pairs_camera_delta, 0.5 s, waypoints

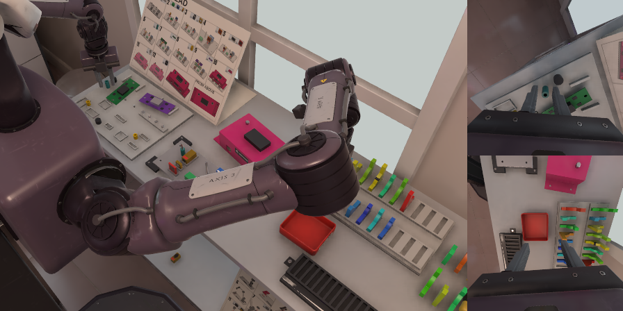R 206 41 1044, 0 63 78, 59 -63 51, 60. L -414 -240 1499, 0 63 77, 97 -19 16, 27. Base. Camera 1038, 0 -63 -77

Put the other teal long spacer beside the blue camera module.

R: position x=+0 y=+1 z=-1 | L: position x=+0 y=+0 z=+0 rotation rx=+0.6 ry=+0.2 rz=-0.2 grip=-27 | base forward=+1 left=+0 turn_left=+0.0
